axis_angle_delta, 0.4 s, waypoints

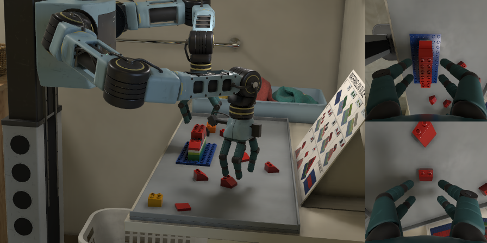R 512 -236 58, 0 0 -100, 42 91 0, 45, tips 19 -31 131, 19 31 131, -19 31 131, -19 -31 131. L 385 31 113, 2 1 -100, 100 -3 2, 52, tips 19 34 131, 19 -34 131, -19 -35 131, -19 34 131. Base. Camera 552 -1675 559, -12 96 -26, 99 13 3

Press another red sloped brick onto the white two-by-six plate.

right position: 0.0 0.0 0.0; gripper: 4.6; thumb: 0.0 0.0 0.0; index: 0.0 0.0 0.0; middle: 0.0 0.0 0.0; ring: 0.0 0.0 0.0
left position: 1.7 3.4 0.2; rotation: -0.02 0.01 1.00 8.3; gripper: 4.2; thumb: -0.1 -0.7 0.0; index: 0.0 1.0 -0.1; middle: 0.0 1.0 -0.1; ring: 0.0 -0.9 -0.1
base: 0.0 0.0 0.0
